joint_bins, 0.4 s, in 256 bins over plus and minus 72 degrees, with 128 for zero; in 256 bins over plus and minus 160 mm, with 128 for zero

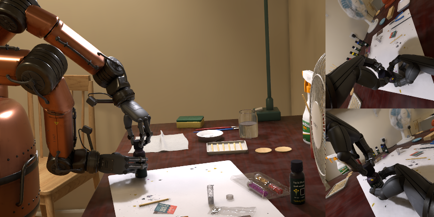R joints 17 81 7 113 -16 -88 50, 522 -68 48, 69 68 -26, 70 -71 0, 27, tips 12 19 104, 20 58 105, 5 59 105, -8 36 46. L joints -58 81 -58 100 -63 -40 78, 522 -67 102, 0 1 -100, -79 61 0, 20, tips 15 -23 104, 20 -56 105, 4 -55 104, -9 -36 47. Torso joints 124. Camera 722 -1500 503, -8 97 -21, 99 7 -8

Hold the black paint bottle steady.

128 128 128 128 128 128 128 38 128 128 128 128 128 128 128 128 128 128 128 128 147 133 125 100 95 87 97 15 128 128 128 128 128 128 128 128 128 128 128 128 129
